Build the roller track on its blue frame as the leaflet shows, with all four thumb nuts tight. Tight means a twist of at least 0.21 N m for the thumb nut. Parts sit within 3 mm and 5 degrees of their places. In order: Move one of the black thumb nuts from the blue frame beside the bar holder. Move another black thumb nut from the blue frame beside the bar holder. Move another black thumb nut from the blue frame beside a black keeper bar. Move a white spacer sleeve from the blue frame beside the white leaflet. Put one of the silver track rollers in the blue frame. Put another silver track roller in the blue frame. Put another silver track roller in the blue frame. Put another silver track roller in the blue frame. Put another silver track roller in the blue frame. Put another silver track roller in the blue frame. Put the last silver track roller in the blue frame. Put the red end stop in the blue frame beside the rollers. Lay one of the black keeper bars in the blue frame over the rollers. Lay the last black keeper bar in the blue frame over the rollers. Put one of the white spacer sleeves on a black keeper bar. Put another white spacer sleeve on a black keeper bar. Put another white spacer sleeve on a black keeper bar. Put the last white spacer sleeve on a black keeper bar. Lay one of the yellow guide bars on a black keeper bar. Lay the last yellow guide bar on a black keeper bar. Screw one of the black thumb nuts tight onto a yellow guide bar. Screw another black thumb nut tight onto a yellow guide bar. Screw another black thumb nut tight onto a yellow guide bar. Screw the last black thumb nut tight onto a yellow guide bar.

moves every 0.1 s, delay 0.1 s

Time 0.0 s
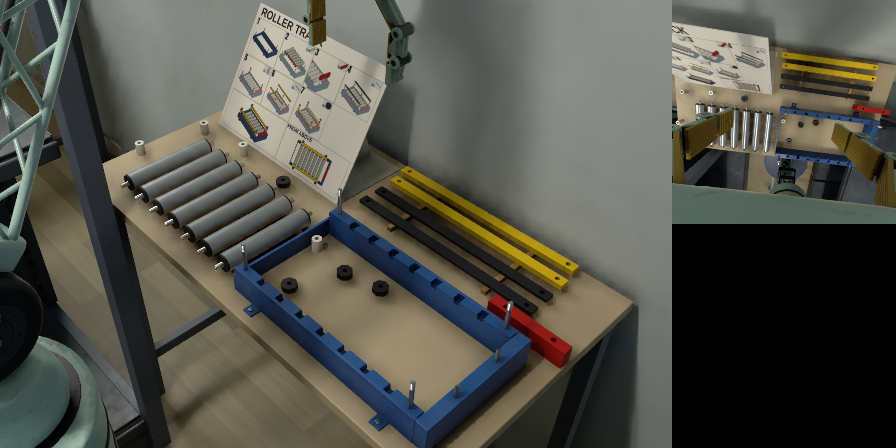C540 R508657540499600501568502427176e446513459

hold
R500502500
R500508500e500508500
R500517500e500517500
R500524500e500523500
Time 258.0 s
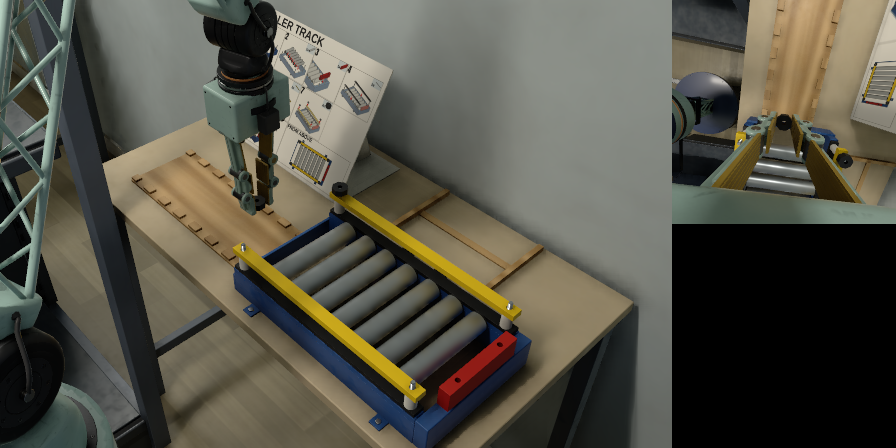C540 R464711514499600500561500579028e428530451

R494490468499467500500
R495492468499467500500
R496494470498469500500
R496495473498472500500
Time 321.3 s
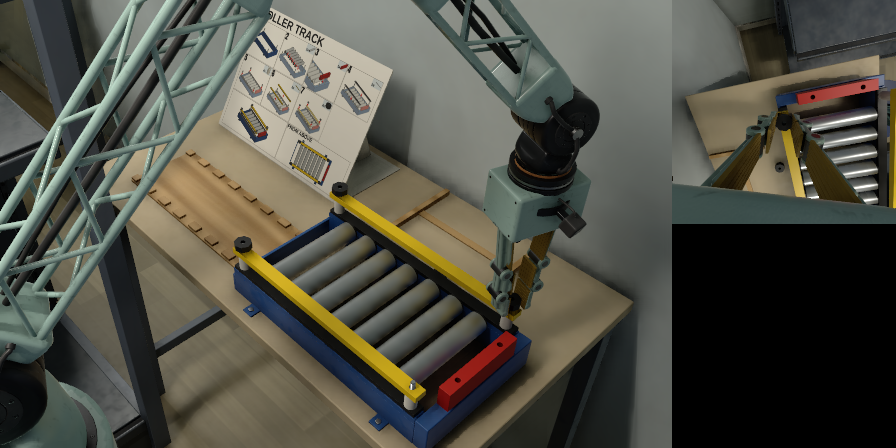C540 R570714456501600501405502468028e488549427

R500500499500542500500
R500500499500542500500
R500500499500542500500
R500500499500542500500
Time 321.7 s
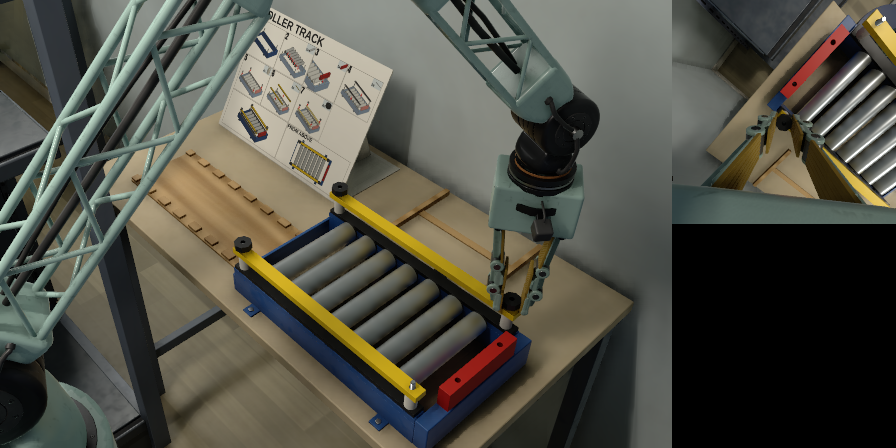C540 R570714456502600500407502536028e488549427

R500500499500542500515
R500500499500533500509
R500500500500520500500
R500500500500508500500
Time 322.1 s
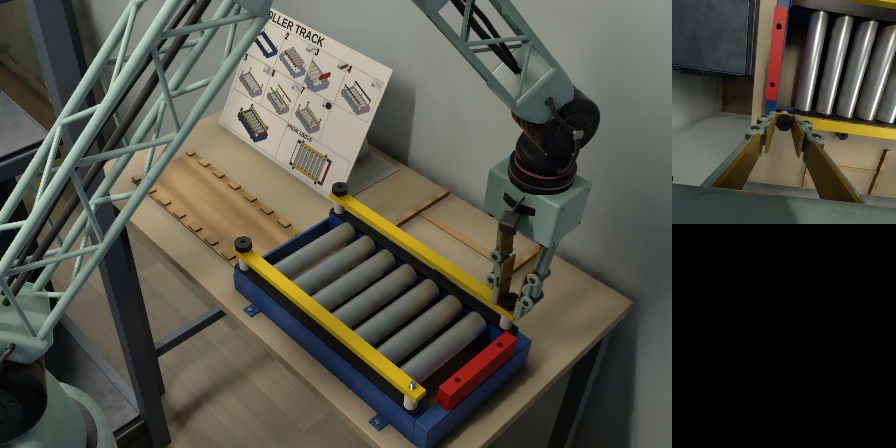C540 R570714456501600499438502578038e488549426

hold
R500500500
hold
hold
hold
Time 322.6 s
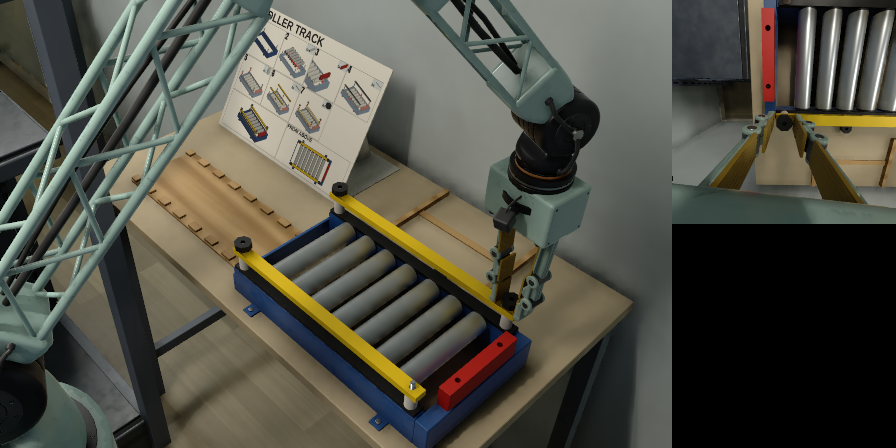C540 R570714456501600499441502581038e488549426

R500500500500483500500
R500500500500466500500
R500500500500457500500
R500500500500457500500
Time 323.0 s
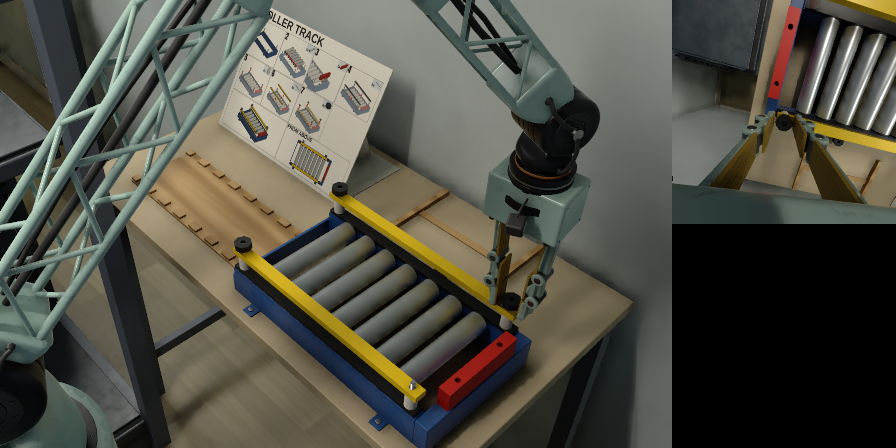C540 R570714456502600499414502552038e488549427

R500499500500458500500
R500499500500458500500
R500500500500458500500
R500500500500458500500
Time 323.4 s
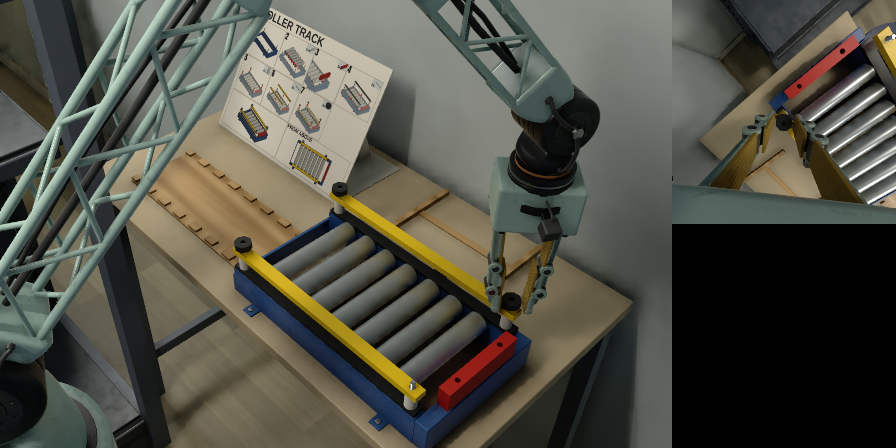C540 R570714456502600500400502492038e488549427

R500500500500458500500
R500500500500457500500
R500500500500458500500
R500500500500458500500
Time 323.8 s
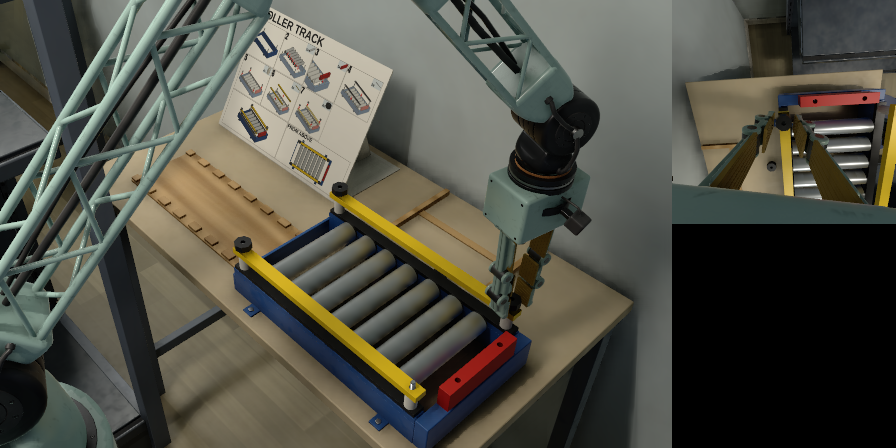C540 R570714456501600501424502436038e488549427

R500500500500458500500
R500500500500458500500
R500500500500458500500
R500500500500457500500
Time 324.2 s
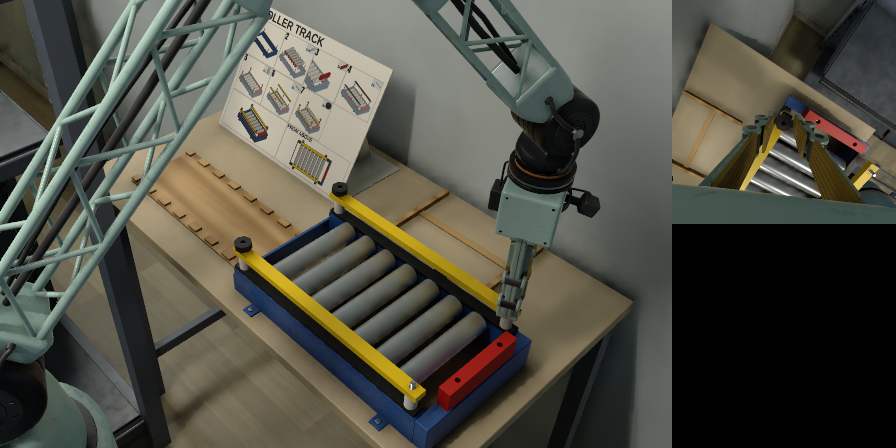C540 R570714456500600502468502405038e488549427

R500500500500458500500
R500500500500458500500
R500500500500458500500
R501501500500458500500
